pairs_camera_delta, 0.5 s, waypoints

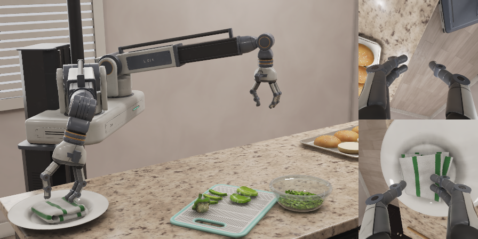R -327 205 1424, -26 96 2, 76 19 62, 49, tips 0 -33 146, 12 32 147, -12 32 147. L 341 -64 2069, 3 97 24, -81 -12 58, 44, tips 0 31 145, 12 -30 146, -12 -30 147. Camera 1503, -3 -97 -24

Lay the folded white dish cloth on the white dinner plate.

R: position x=+8 y=-59 z=-14 rotation rx=+10.8 ry=+2.7 rz=-14.1 grip=-2 thumb thumb_x=+0 thumb_y=+1 thumb_z=+0 index index_x=+0 index_y=-1 index_z=-1 middle middle_x=+0 middle_y=-1 middle_z=+0 | L: position x=+1 y=+0 z=+1 grip=+1 thumb thumb_x=+0 thumb_y=+0 thumb_z=+0 index index_x=+0 index_y=+0 index_z=+0 middle middle_x=+0 middle_y=+0 middle_z=+0
